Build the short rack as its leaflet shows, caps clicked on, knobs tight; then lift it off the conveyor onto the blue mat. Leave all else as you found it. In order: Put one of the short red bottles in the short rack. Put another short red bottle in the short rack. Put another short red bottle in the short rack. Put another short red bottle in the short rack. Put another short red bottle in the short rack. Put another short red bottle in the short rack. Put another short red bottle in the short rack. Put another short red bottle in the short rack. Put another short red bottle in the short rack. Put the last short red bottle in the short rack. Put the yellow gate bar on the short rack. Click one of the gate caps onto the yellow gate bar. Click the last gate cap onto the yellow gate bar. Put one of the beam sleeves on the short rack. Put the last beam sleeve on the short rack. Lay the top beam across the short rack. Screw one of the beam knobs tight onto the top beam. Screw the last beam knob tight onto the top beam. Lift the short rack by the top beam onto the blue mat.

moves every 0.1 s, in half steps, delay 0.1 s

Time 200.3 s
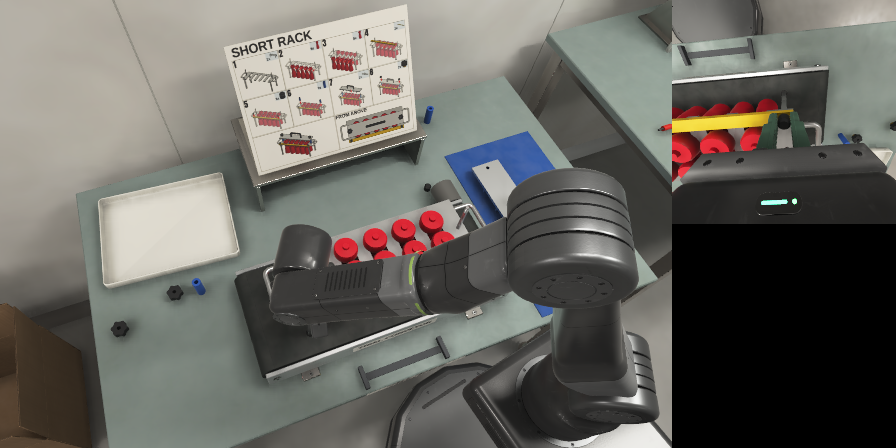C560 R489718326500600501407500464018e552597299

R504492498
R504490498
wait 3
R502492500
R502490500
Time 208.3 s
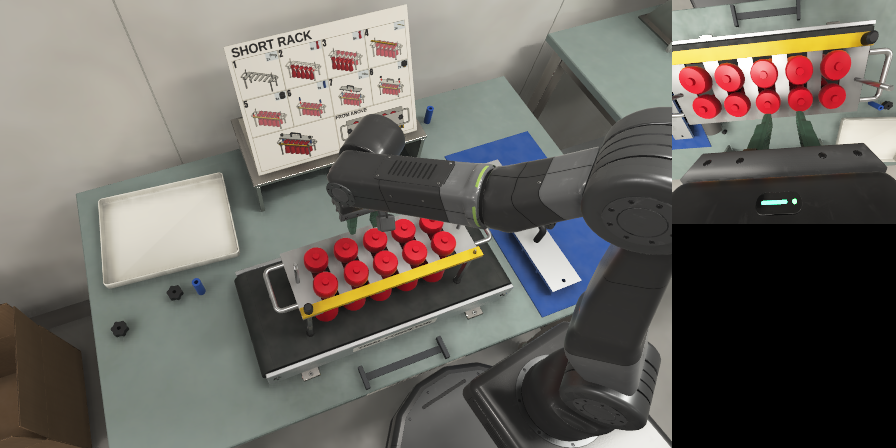C560 R515700364499600500407499465034e571590310

R563498591
R559500589
R561500587
R565500587
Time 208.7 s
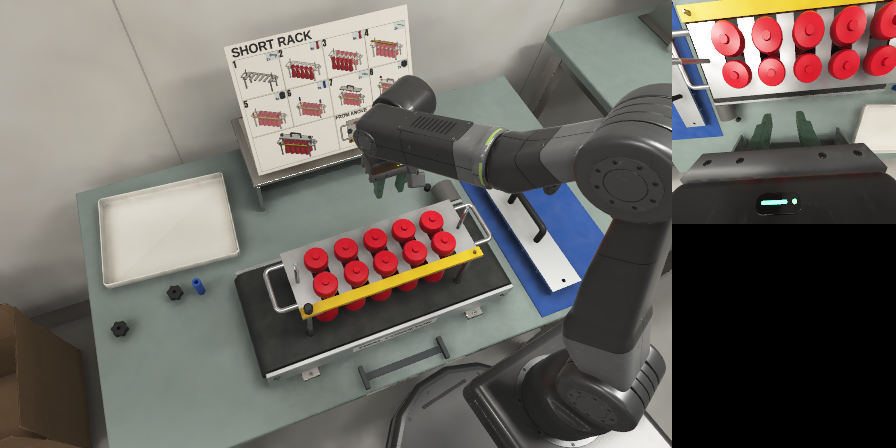C560 R528700384499600500407499464034e573591319

R567500586
R565500583
R564498579
R564498575
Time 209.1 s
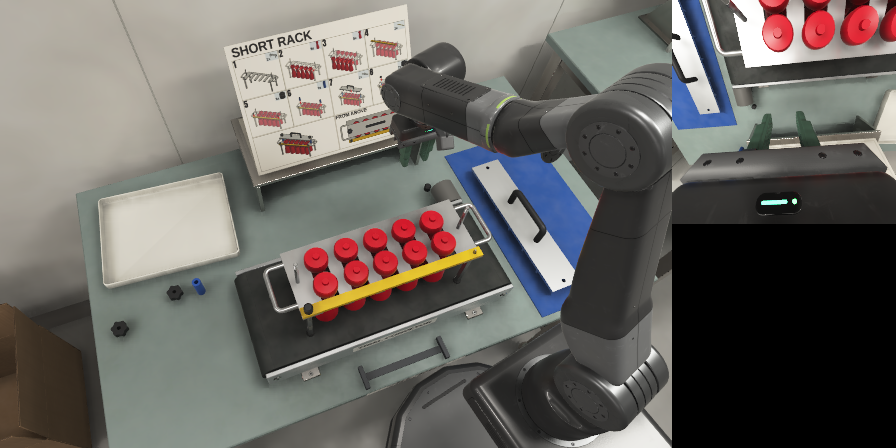C560 R542700403499600500407499464034e576594329

R564500577
R564504579
R560522579
R554542576
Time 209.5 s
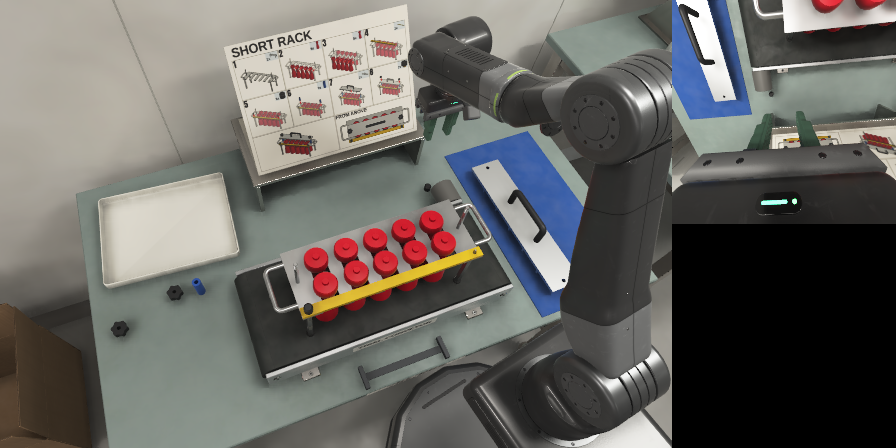C560 R556701421499600500407499465034e579598340

R540570557
R525590533
R511602511
R504606500
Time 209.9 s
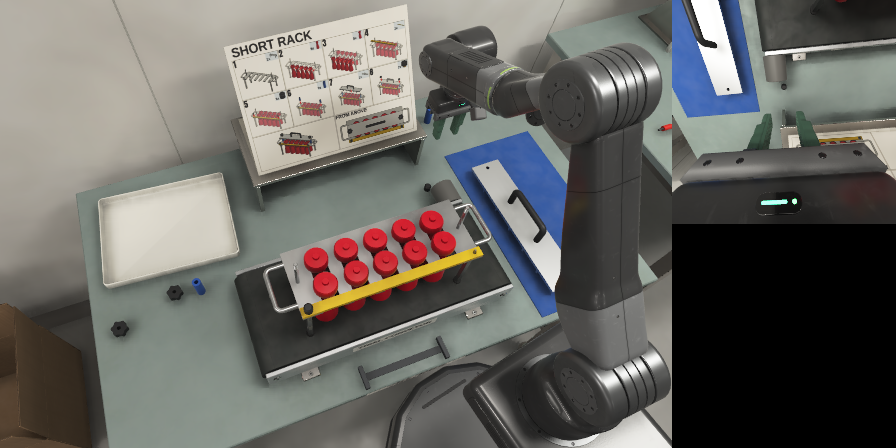C560 R564718432500600500406500465034e579607354

R502606498
R502602500
R498600498
R496596498
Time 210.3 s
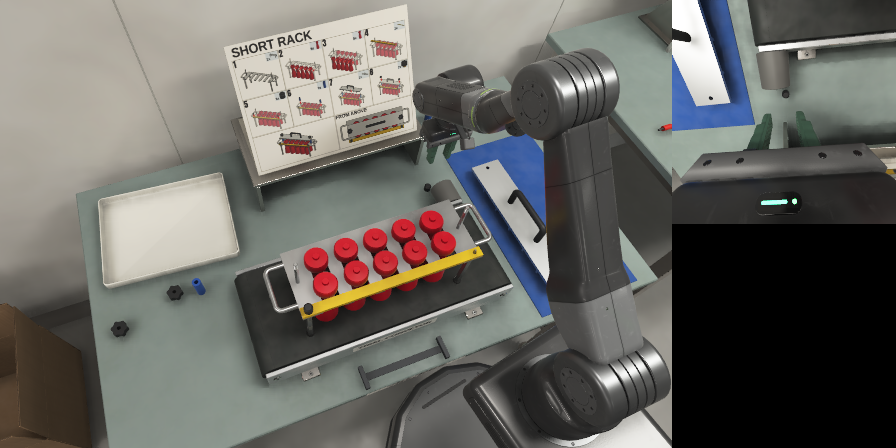C560 R564742432500600500406500465034e575618364

R494584499
R496570500
R498556498
R500544496
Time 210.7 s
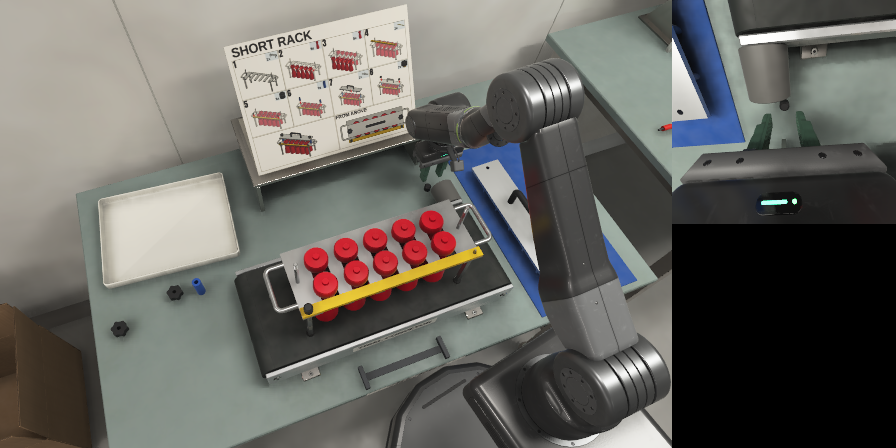C560 R563760432500600500406500465034e571629372

R502532498
R502524498
R500520500
R500518498
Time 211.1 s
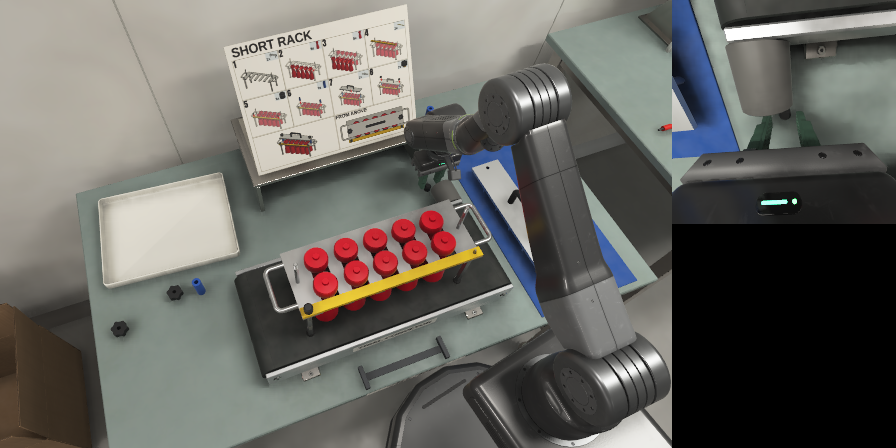C560 R564767432500600500406500465034e570634375

R500518498
R500514500
R498508500
hold
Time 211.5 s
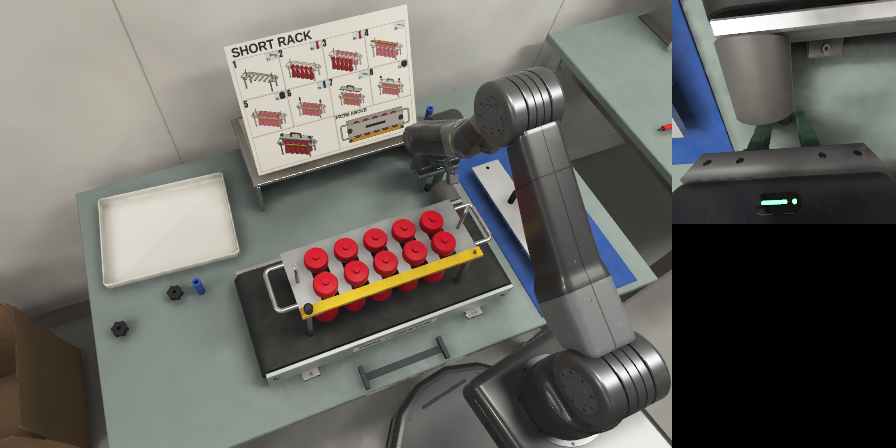C560 R563771432500600500406500465034e569637377

R500498498
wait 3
R498498498
hold
hold
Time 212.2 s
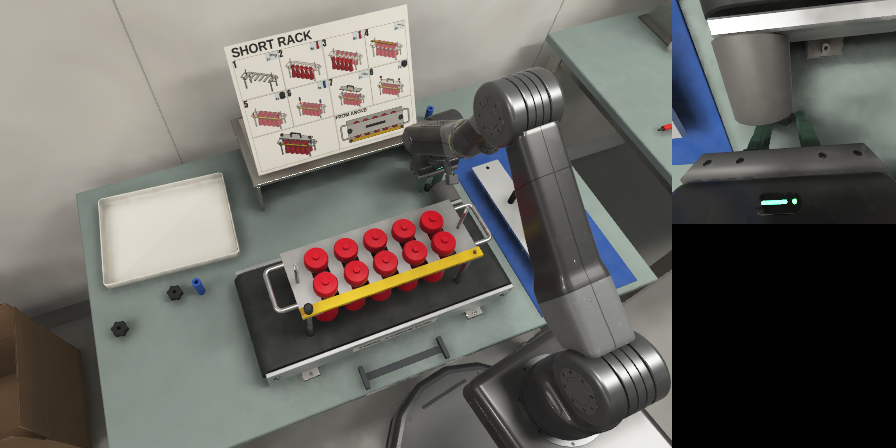C560 R563771432500600500406500465034e569637377

hold
R500498498500500500466
hold
hold
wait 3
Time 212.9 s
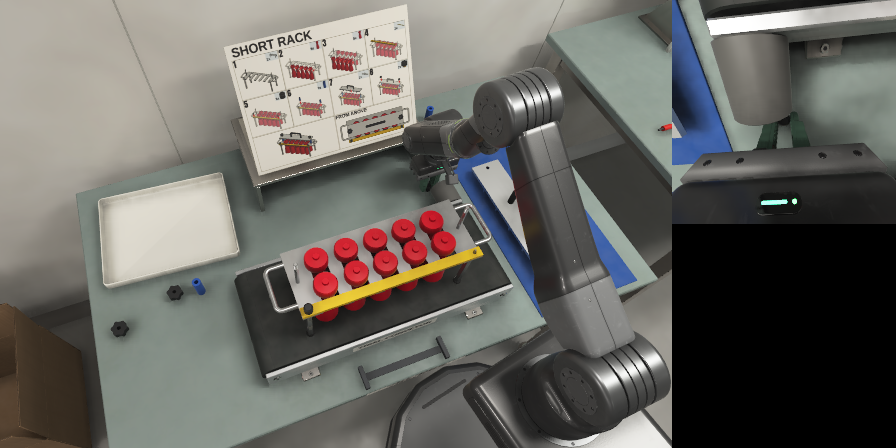C560 R563771432500600500406500465017e569637377

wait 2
R500488498
R500472498
R500452498
R500436498
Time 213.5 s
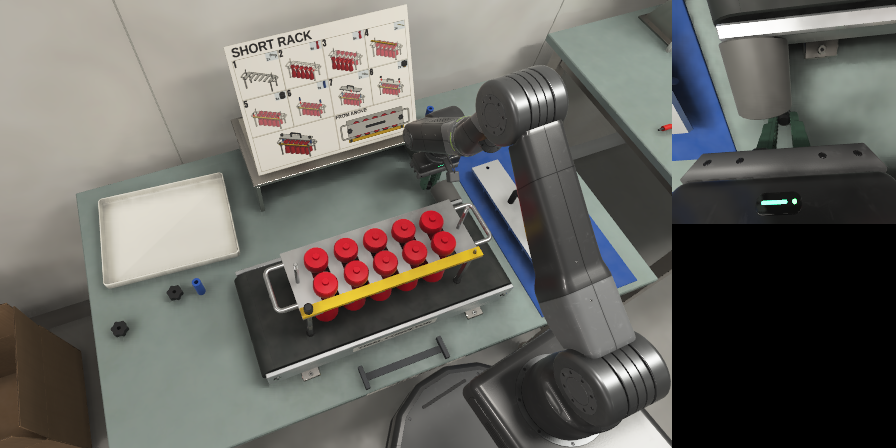C560 R563767432500600500406500465017e569635376

R502418496
R504404498
R504394498
R500392498
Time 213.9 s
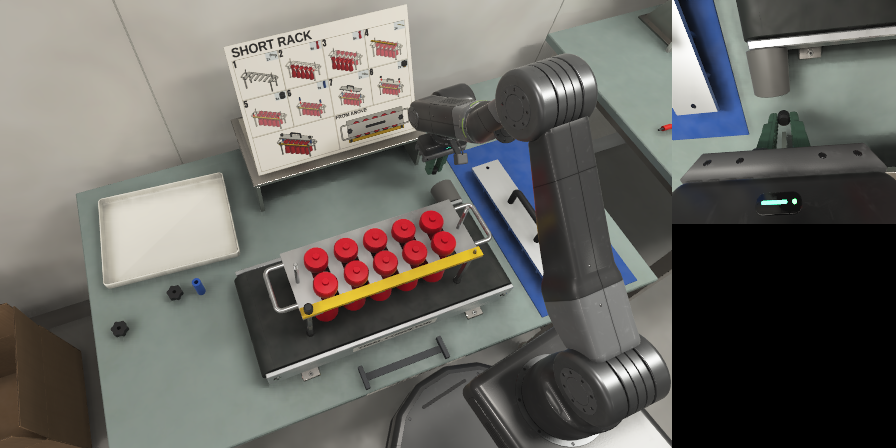C560 R564748432500600501406500465017e572624369

R498392498
R498394500
R500394500
R502392498
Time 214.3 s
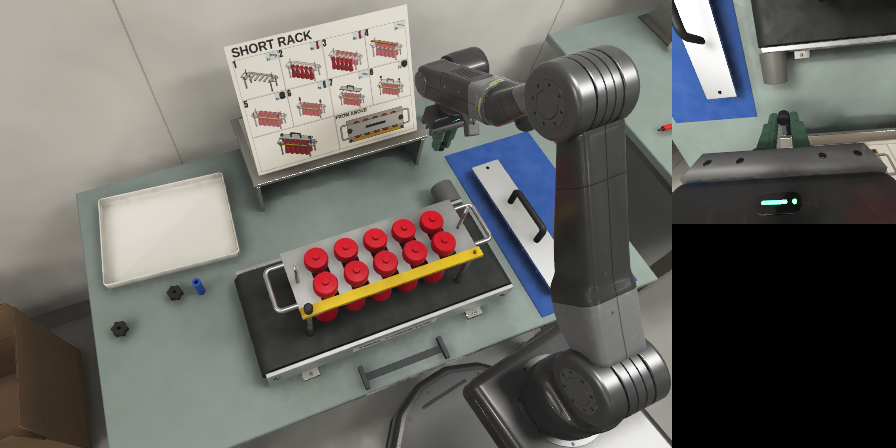C560 R563725432500600500406500465017e577612359

R503394490
R504398482
R504410462
R507426438
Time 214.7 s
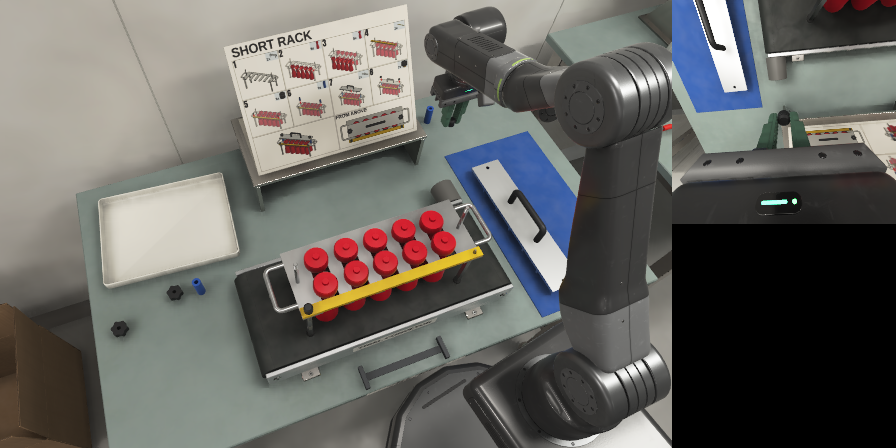C560 R564702430500600501406500465017e581603349

R507450414
R507474398
R503488394
R501494394
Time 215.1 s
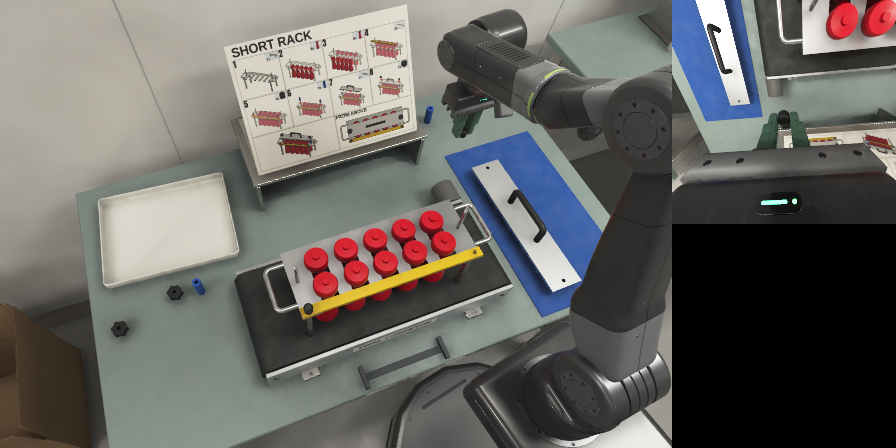C560 R566693410500600501407500465017e586593332

R505498394
R512500393
R512496393
R509494394
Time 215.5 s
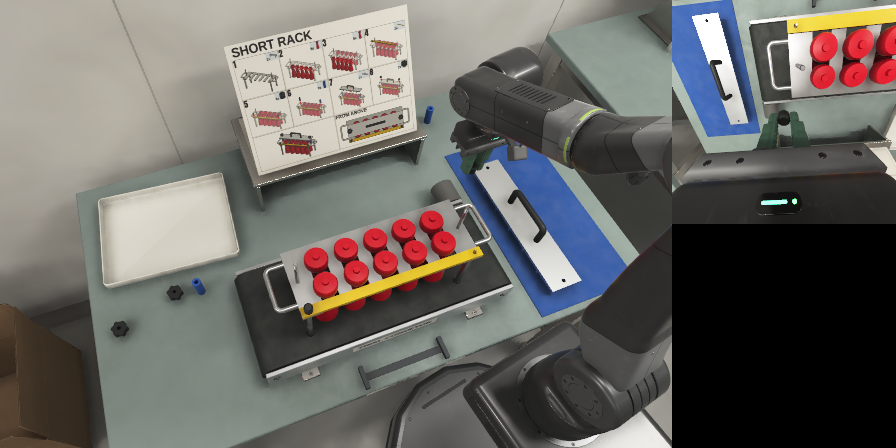C560 R567693387500600501406500465017e592586315

R510494403
R511498413
R508502428
R504508444
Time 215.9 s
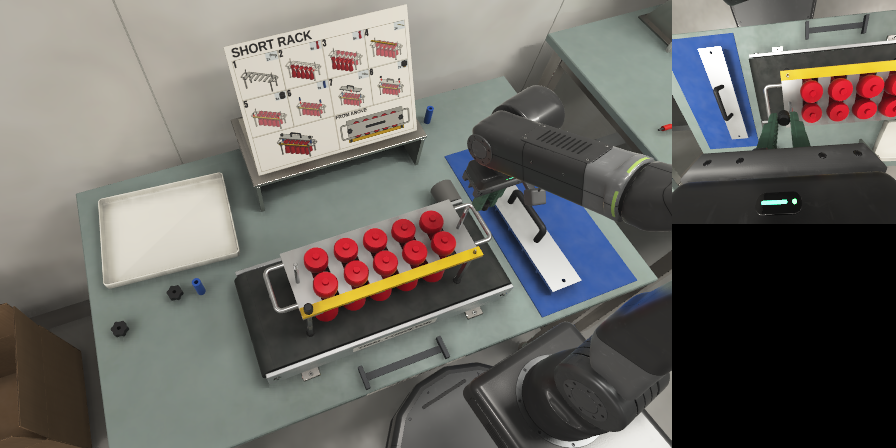C560 R570692367500600501407500465017e601582298

R502520458
R501530468
R500538482
R501544492
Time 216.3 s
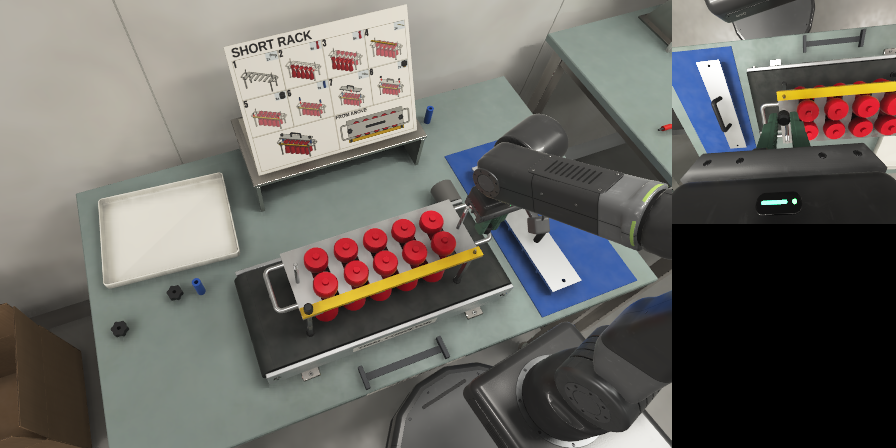C560 R570697358500600500407500464017e604582293

R502546500
R502542502
R500532500
R500522500
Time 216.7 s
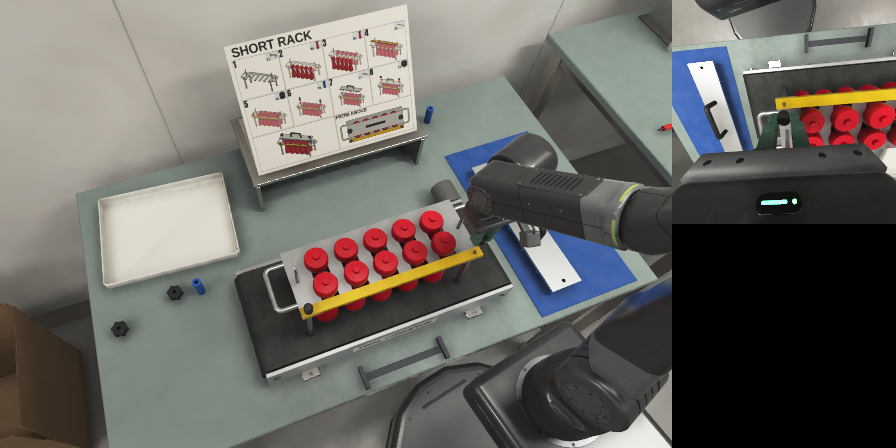C560 R570707358500600500406500465017e599582298

hold
hold
R500500498
hold
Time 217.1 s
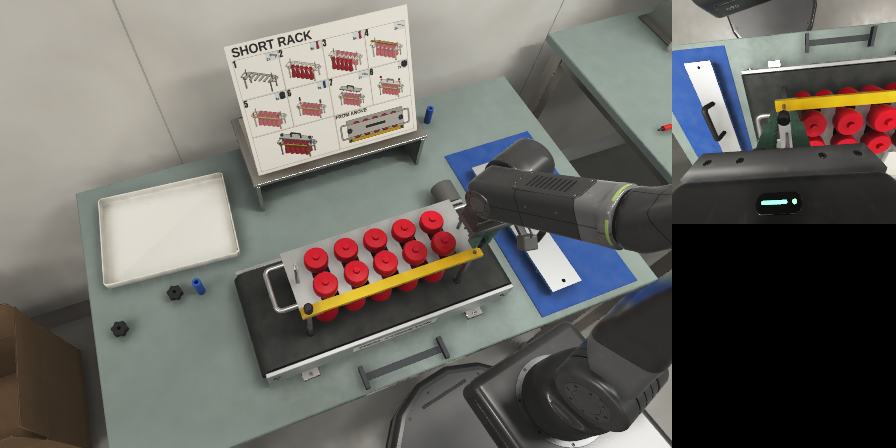C560 R570709358500600500406500465017e597583300

hold
R502506498
R502514498
R500516500
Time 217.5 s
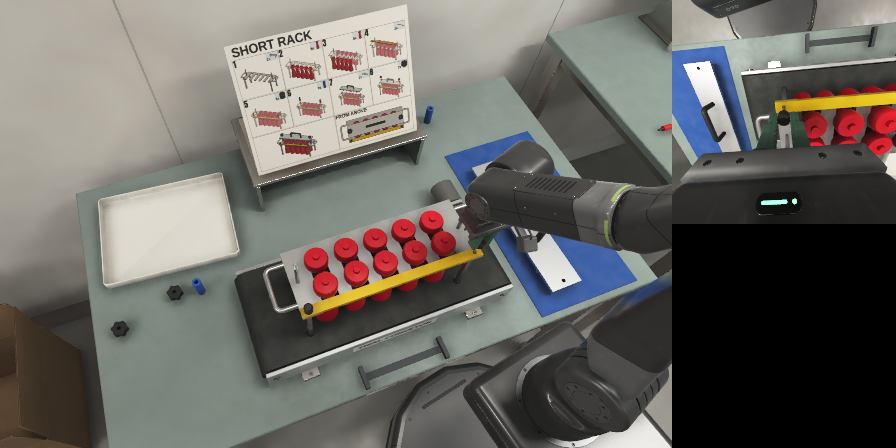C560 R571710358500600500407500465017e597583301

R500516500
R502516500
R502514500
R500512498
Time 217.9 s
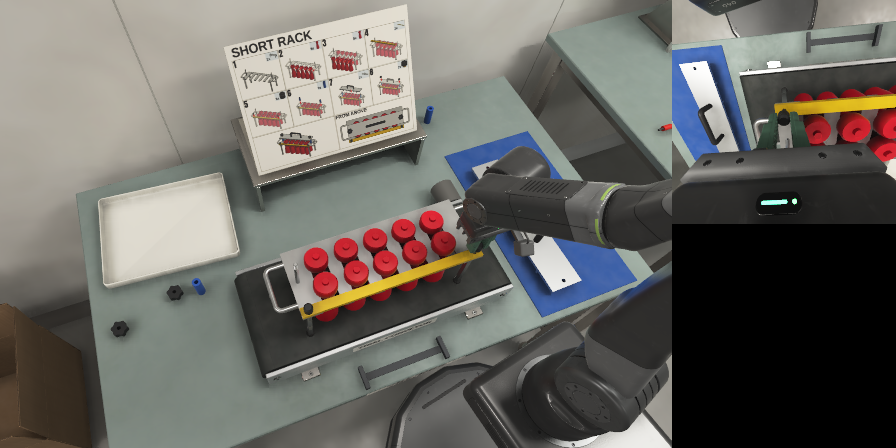C560 R571713358500600500406500465017e595583304

R500510498
R500508498
R502508498
R502510498
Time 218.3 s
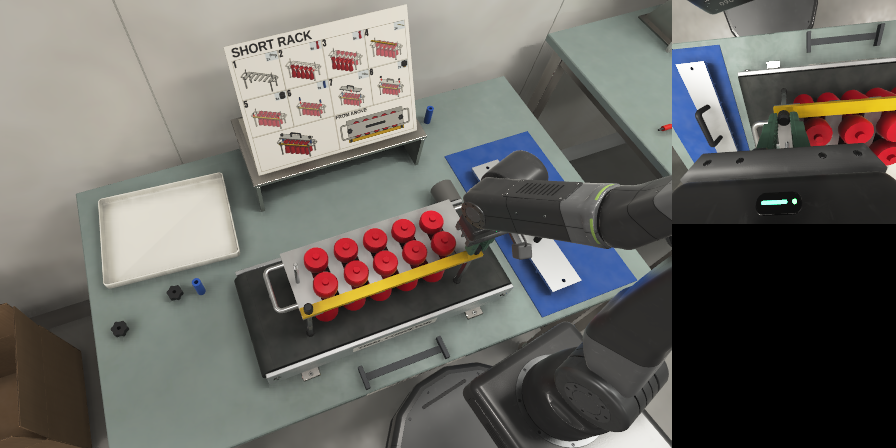C560 R570716358500600500406500465017e593584305

R502510498
R502508496
R502508496
R502512496
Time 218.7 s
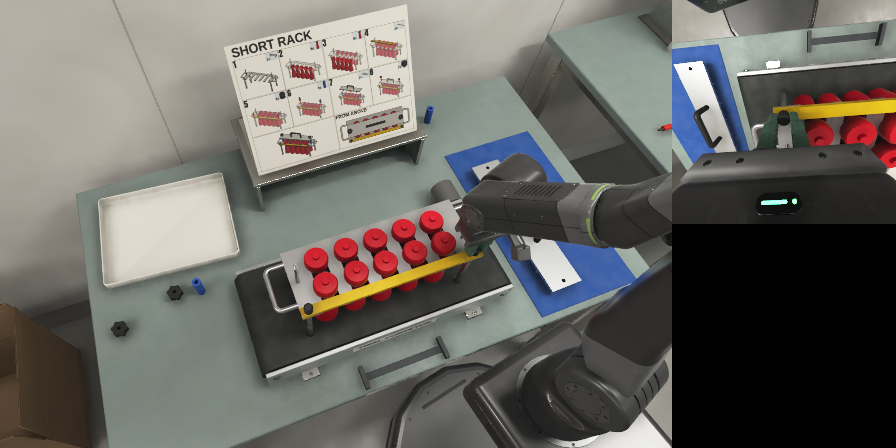C560 R570717358499600501407500465017e592584306

R502514496
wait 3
R502508496
R502504498
R502502498
R502498498
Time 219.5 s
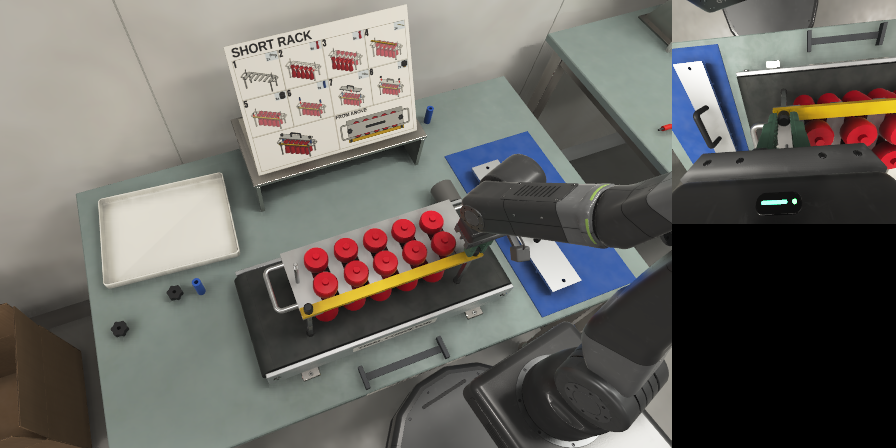C560 R570717358500600501407500464017e592584307

hold
R504496498
hold
hold
R504496498500500500519
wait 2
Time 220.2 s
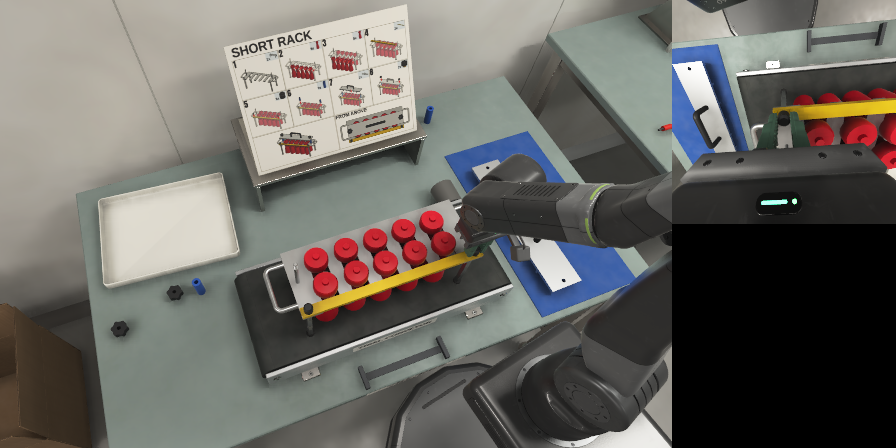C560 R570717358499600501407499465017e592584307

R504496498498500498500
hold
hold
hold
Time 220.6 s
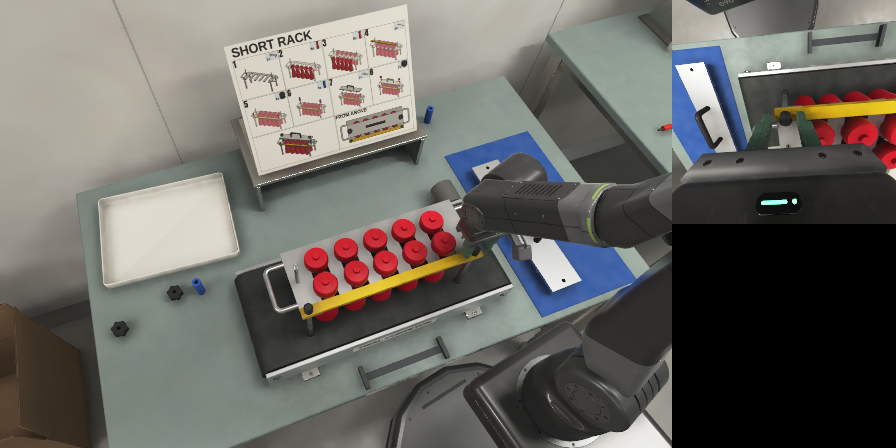C560 R571717357500600500406500465036e592584306

hold
R498488498
R498472498
R500454500
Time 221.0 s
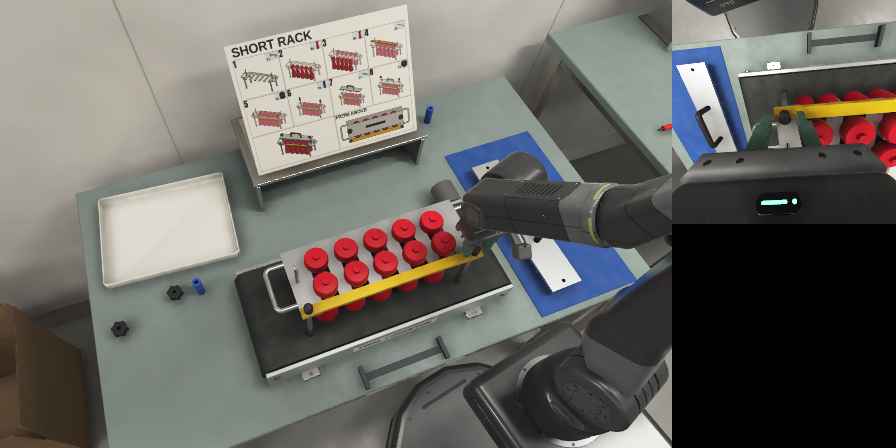C560 R571715357500600500406500465036e593584306

R502438504
R507420511
R512414521
R519438552504494502500
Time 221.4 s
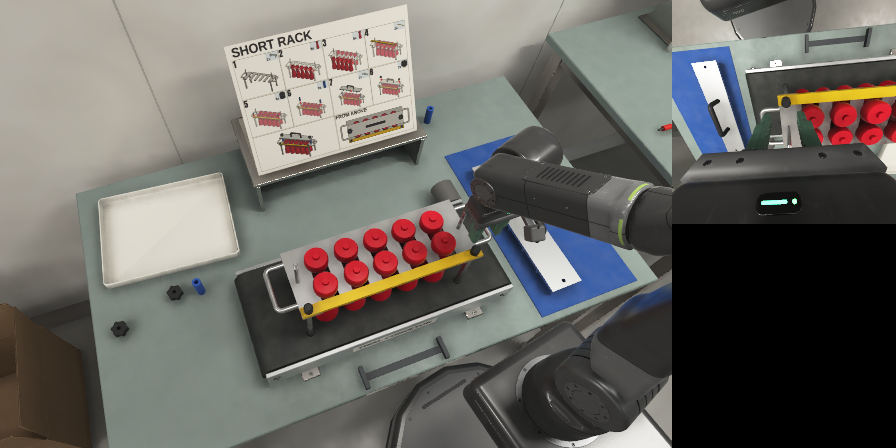C560 R572700359500600500406500465036e601582296

R525470583510486505500
R528492598510484505500
R530502600510486503500
R529506602510486503500
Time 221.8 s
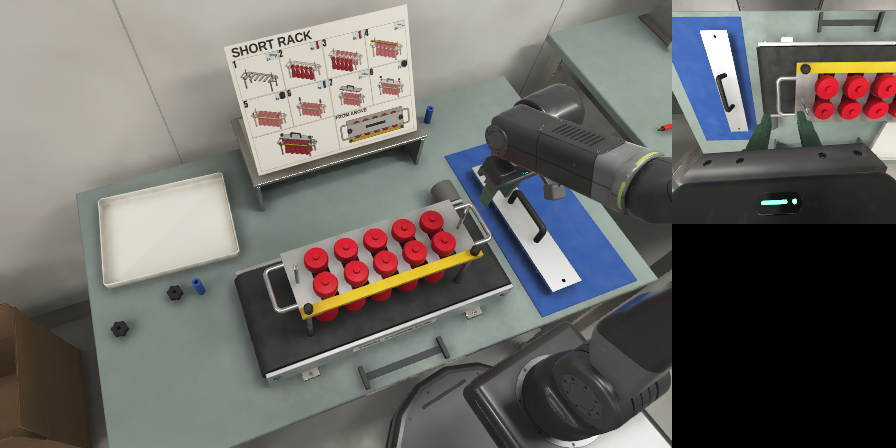C560 R577694377496600505410498456036e601582299

R529506604510486505500
R529506604512488505500
R529506602512488503500
R525512601512486503500
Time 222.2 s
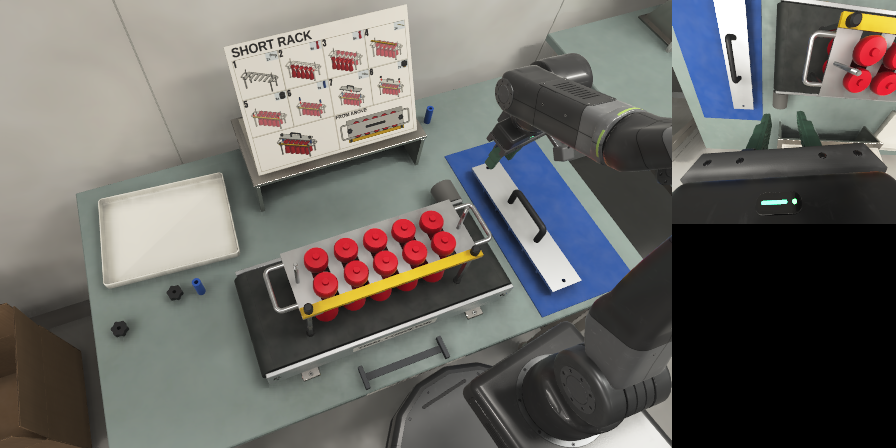C560 R583695399491599512415499448036e597585314

R519518603510486505500
R511524602510488505500
R503528599510488505500
R496532596508488505500
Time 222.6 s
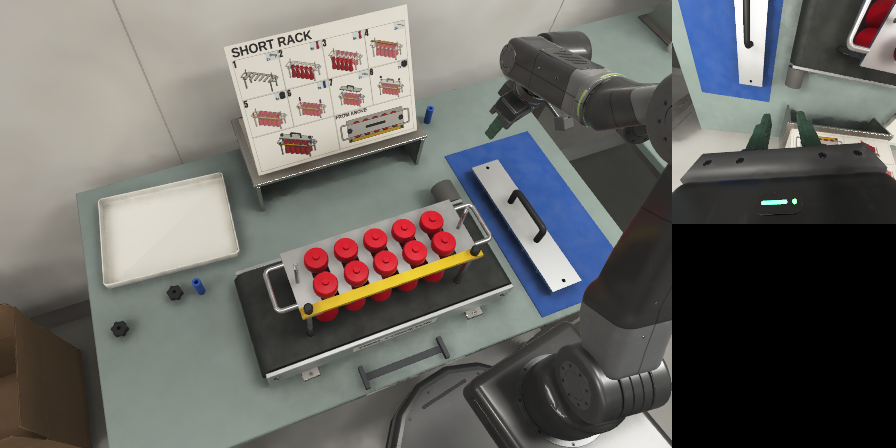C560 R586699422486598517421499439036e596591331

R490536595508488505500
R484538597507488507500
R480540596507490507500
R478542594508490505500
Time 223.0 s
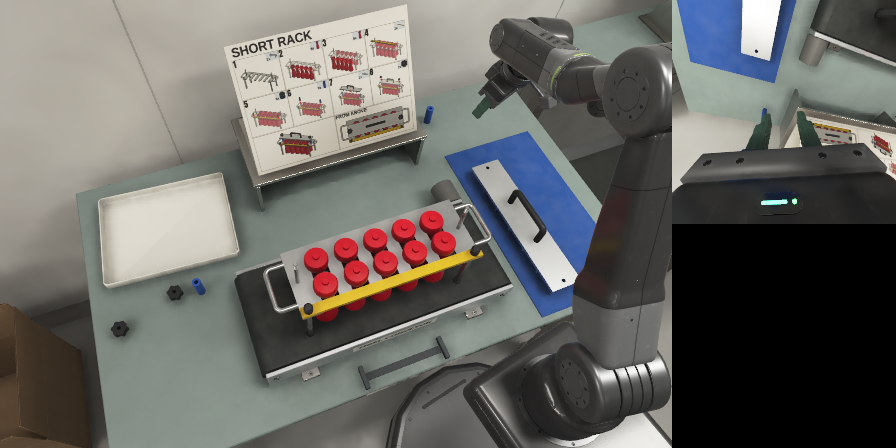C560 R583707444480596519427499432036e594601350

R478542592508490505500
R480542592507490507500
R480542592507490507500
R478546594507490507500
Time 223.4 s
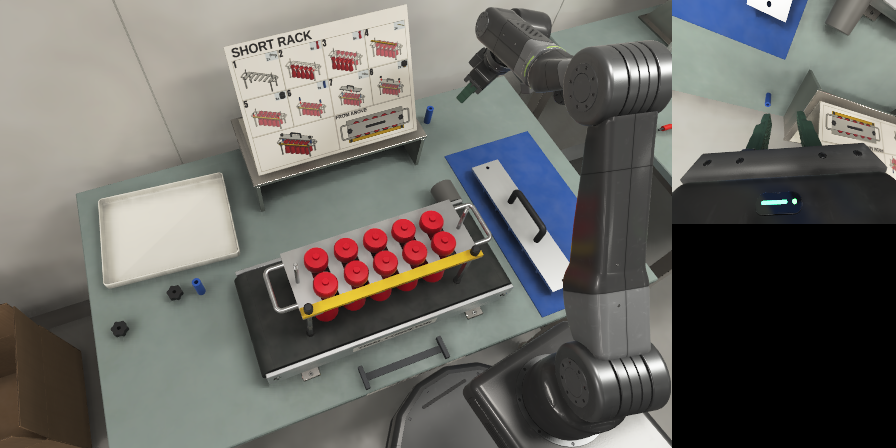C560 R579716465475594522432499426036e592615367

R476548594507490507500
R477554584508490505500
R479558568508492505500
R481562544506496505500
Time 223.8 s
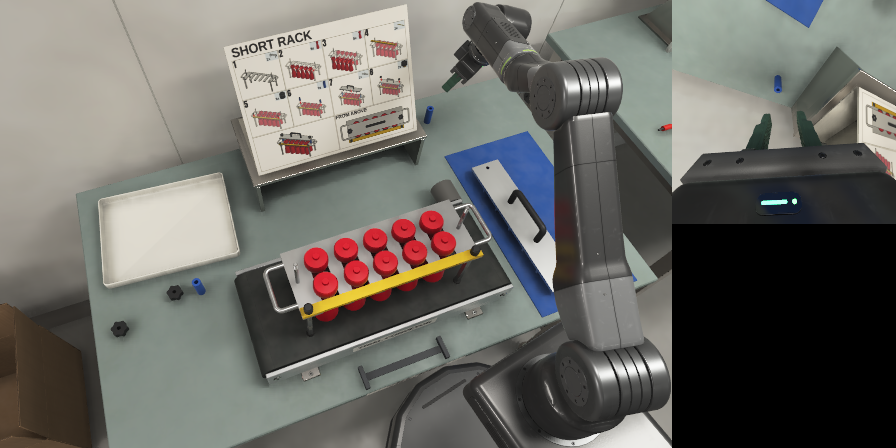C560 R574728484469592524438499421036e591635382

R485562525
R489556511502500500500
R492546503
R494532499
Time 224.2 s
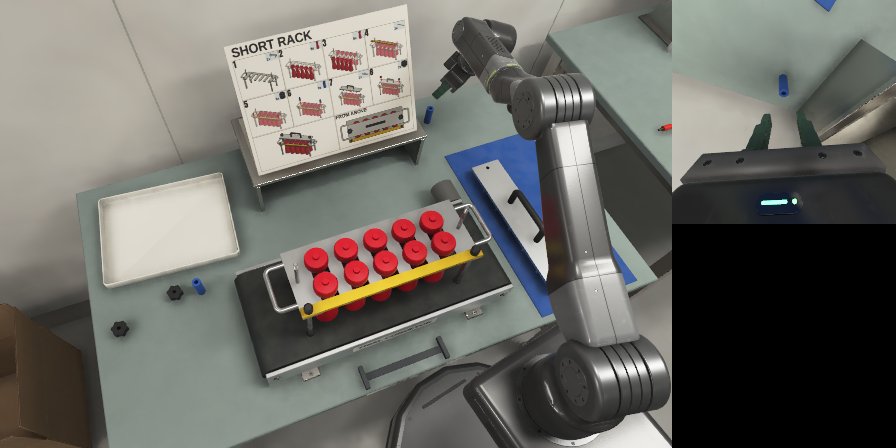C560 R571741490467591525439500421036e589649389

R496522500
hold
hold
R500498496
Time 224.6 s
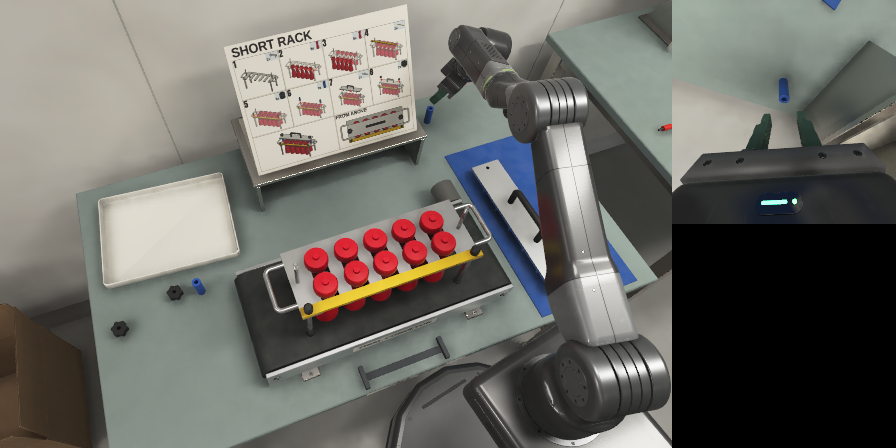C560 R571745490467591525439500421036e589653390

hold
hold
hold
R498508500
R496520502
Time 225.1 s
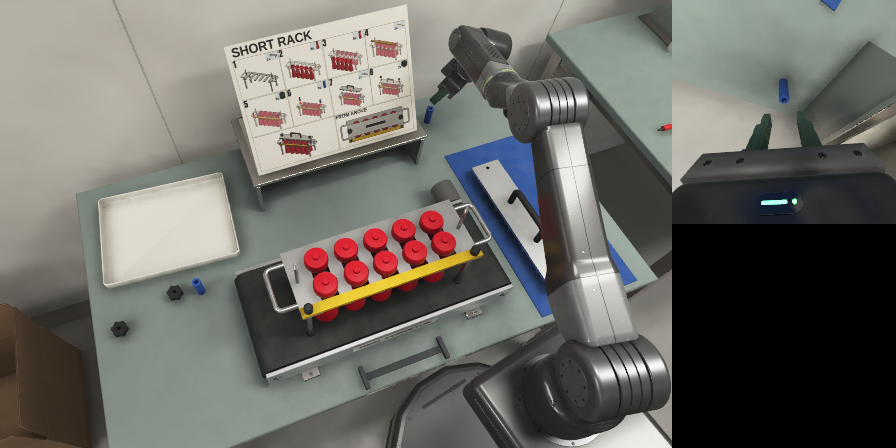C560 R571745490467591525439500421036e589653390

R494534501
R492540501
R494540501
R496534500
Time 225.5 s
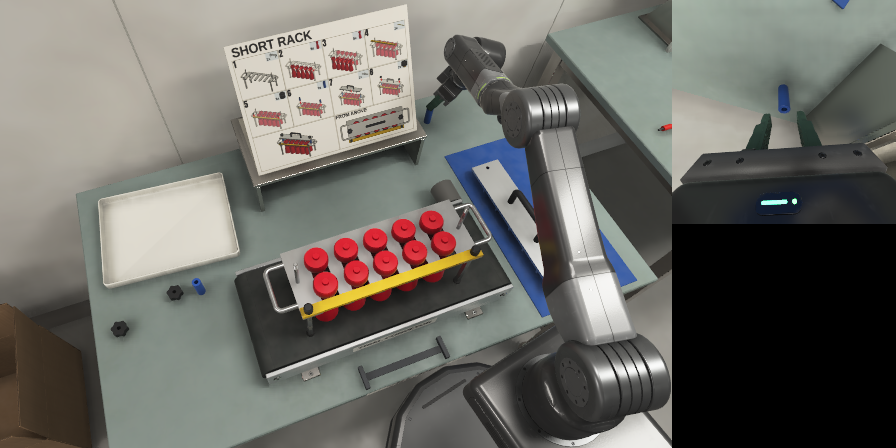C560 R570754491467591525439500421036e588658392

R496528498
R496522500
R498518500
R500518498
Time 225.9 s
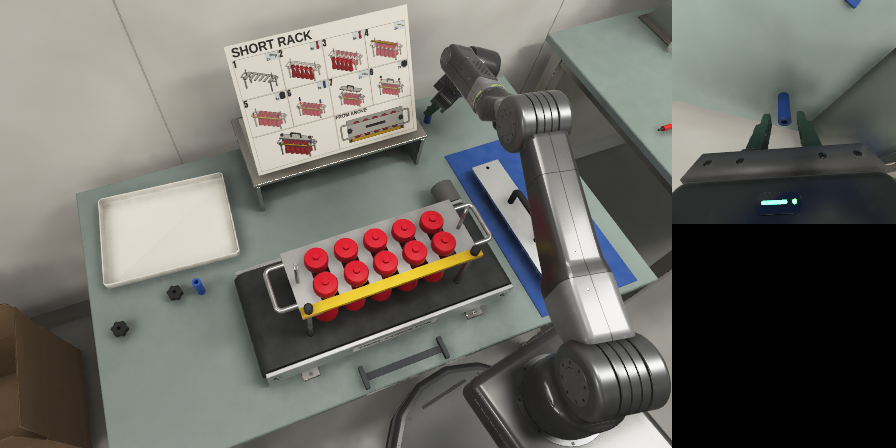C560 R569760491467591525439500421036e587663393

R498516496
R498512496
R498506496
hold
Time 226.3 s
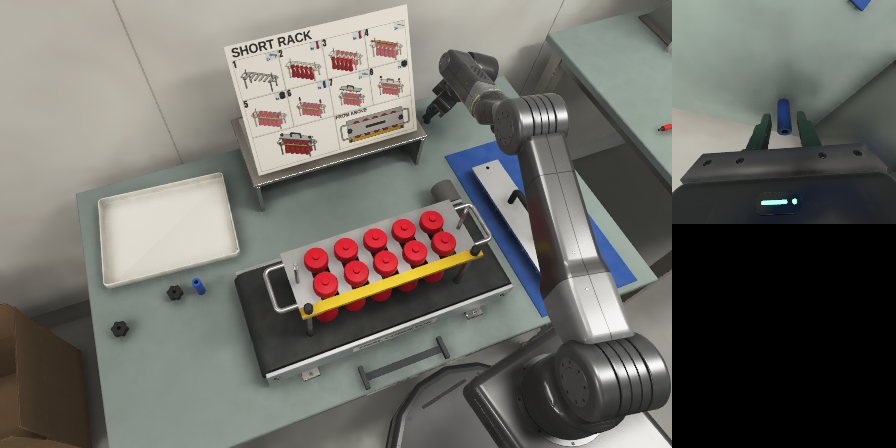C560 R569764491467591525439500421036e587665394

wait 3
R500498498500500500464
hold
hold
R498498498
hold
hold
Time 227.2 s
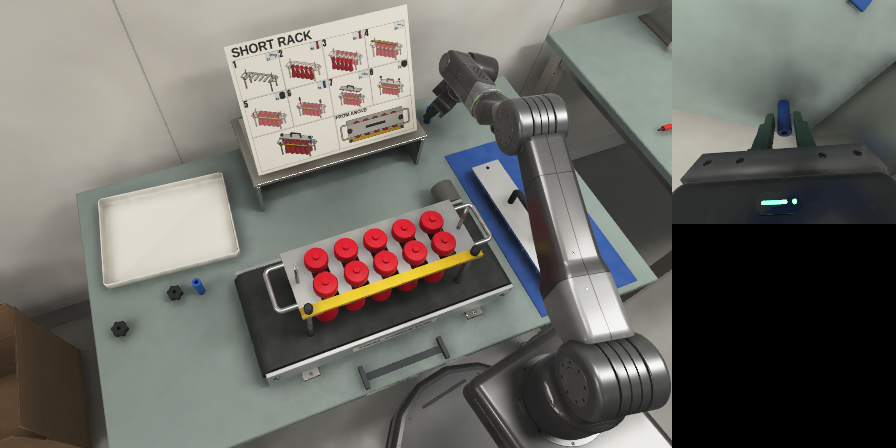C560 R569764491467591525439500421018e587666394

hold
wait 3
R500486496
R501472494
R501452494
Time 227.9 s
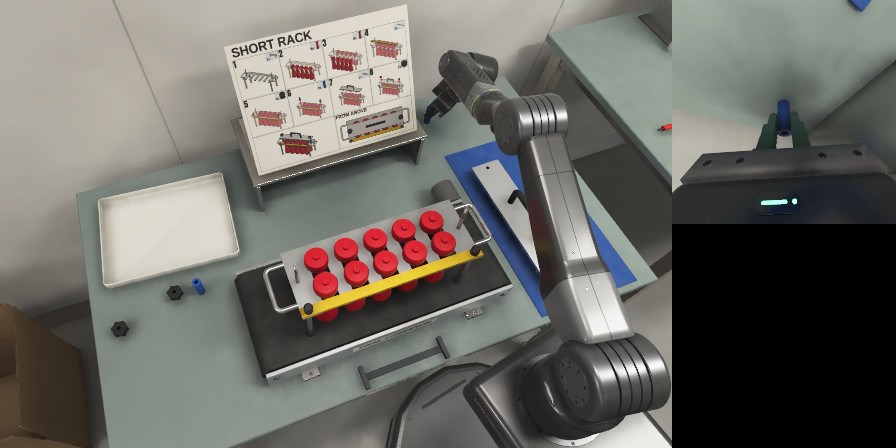C560 R569763491467591525439500421018e587665394

R501436490
R502422480
R505412468
R507408454
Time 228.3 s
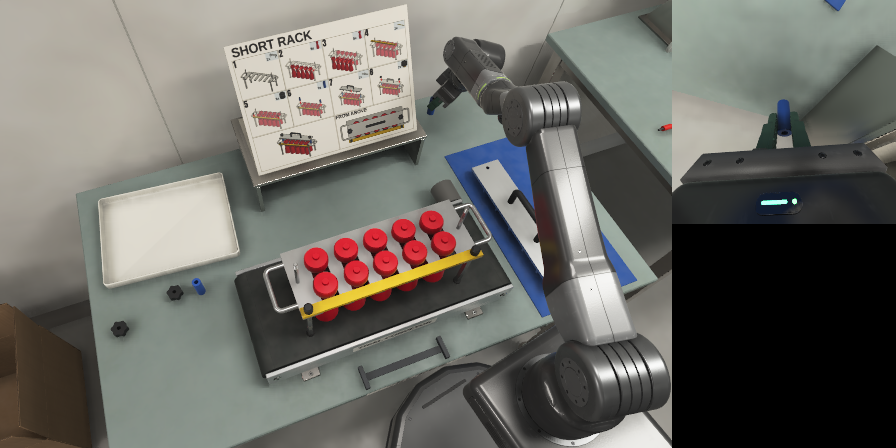C560 R569750489467591525439500421018e588654390

R506412440
R505420430
R504426424
R504432422
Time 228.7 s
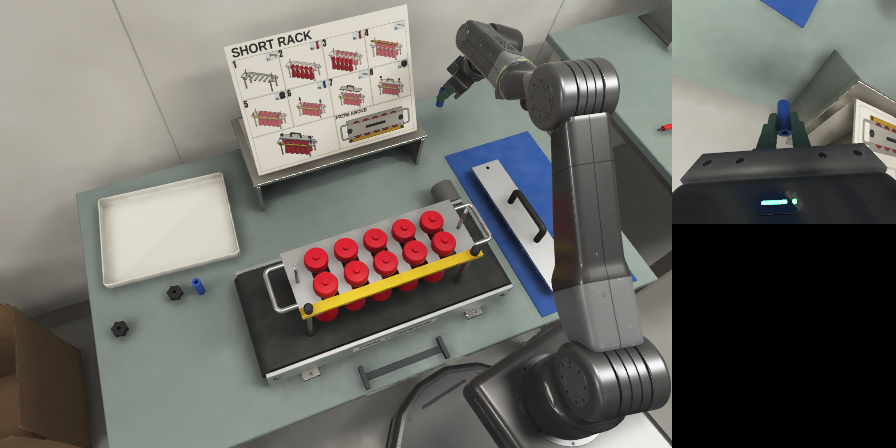C560 R571732477467591525439500421018e589632380

R506436422
R507436420
R505434416
R503434416
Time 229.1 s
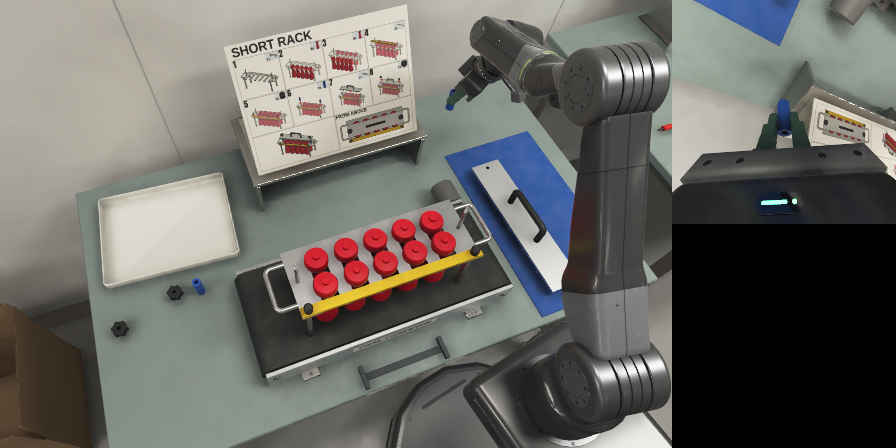C560 R573717460467591525439500421018e591614366

R503436420
R502438424
R500438426
R499442419
